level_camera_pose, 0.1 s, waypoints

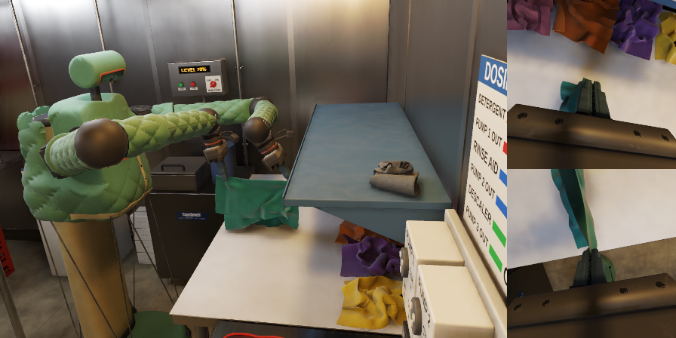R -140 519 1362, 20 98 -4, -20 0 -98, 2. L 89 529 1318, 51 86 -10, -20 1 -98, 2. Base. Camera 1646, -3 34 94, 100 8 0
R465630591520598496480500402002 L522632580551586490480501402002 B500500500

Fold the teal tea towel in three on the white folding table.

R464635584520598495476500403000 L521638573554583487476500403000
